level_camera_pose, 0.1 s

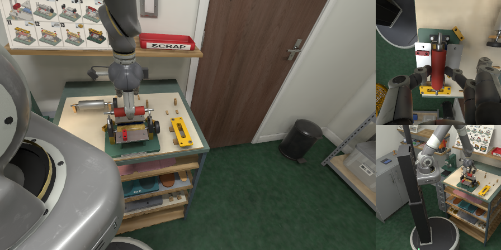R -149 408 511, 0 100 0, -29 -1 96, 25, tips 0 -26 175, 30 102 174, 0 22 178, -30 107 171. Base. Camera 1374, 9 66 74, 99 -13 0
R463602378500600500471499596025t500500500i500500500m500500500r500500500 B500500500

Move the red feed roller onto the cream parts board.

R462601378500600500471500596011t500515495i500506496m500476490
